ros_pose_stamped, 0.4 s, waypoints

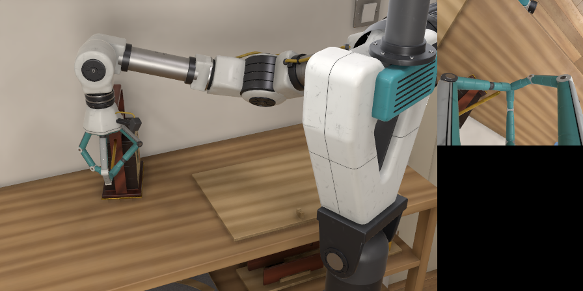R 567 108 140, -1 0 -100, 19 98 -1, 0, tips 0 -4 166, 5 3 167, -4 3 167. Base. Camera -393 725 878, 61 -61 -50, -71 -70 -1
pose: {position: {x: 0.5672, y: 0.1078, z: 0.1397}, orientation: {x: -0.095, y: -0.995, z: 0.002, w: 0.004}}
gripper: {position: 0.0000}
thumb: {thumb_x: 0.0000, thumb_y: -0.0037, thumb_z: 0.1665}
index: {index_x: 0.0047, index_y: 0.0028, index_z: 0.1667}
middle: {middle_x: -0.0040, middle_y: 0.0027, middle_z: 0.1670}
base: {forward: 0.0000, left: 0.0000, turn_left: 0.000}

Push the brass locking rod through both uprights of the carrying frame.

pose: {position: {x: 0.5710, y: 0.1051, z: 0.1371}, orientation: {x: -0.103, y: -0.995, z: 0.003, w: 0.002}}
gripper: {position: 0.0067}
thumb: {thumb_x: 0.0000, thumb_y: 0.0077, thumb_z: 0.1593}
index: {index_x: -0.0086, index_y: -0.0048, index_z: 0.1581}
middle: {middle_x: 0.0104, middle_y: -0.0061, middle_z: 0.1575}
base: {forward: 0.0001, left: 0.0003, turn_left: 0.001}
